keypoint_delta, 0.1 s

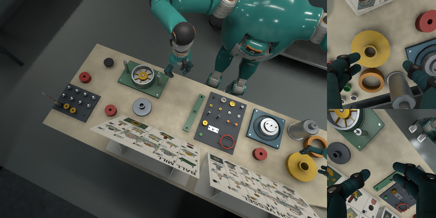R 63 705 424, -1 100 0, 90 0 43, 40, tips 0 -29 145, 12 28 146, -12 28 146. L 611 778 57, 0 100 0, -68 0 73, 75, tips 0 47 146, 12 -45 147, -12 -45 147. Base. Camera 917, 0 94 34, 100 0 0

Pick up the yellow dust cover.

R500500500t500500500i500500500m500500500 L522532489509500493490500507t500493499i500506500m500506500
